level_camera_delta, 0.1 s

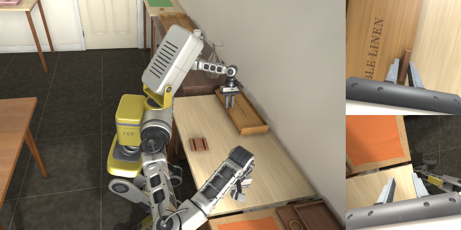R 241 765 463, 0 100 0, -98 0 -21, 40. L 393 872 1129, 7 94 -33, -97 0 -23, 22. Base. Camera 936, 4 65 76, 100 -6 0

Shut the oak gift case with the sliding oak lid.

R500500500 L515500503500500499499 B500500500
